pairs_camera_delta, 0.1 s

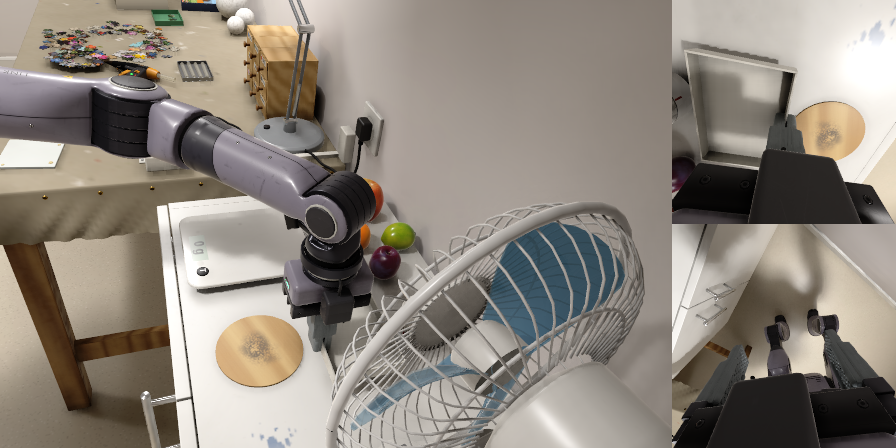R -303 159 291, -11 78 61, -44 52 -74, 94. L -21 145 639, -11 78 62, -94 11 -32, 1. Camera 1351, 11 -78 -61

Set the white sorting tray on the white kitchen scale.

R: position x=+0 y=+0 z=+0 | L: position x=-10 y=-23 z=+2 rotation rx=+0.0 ry=+0.0 rz=+0.0 grip=-1
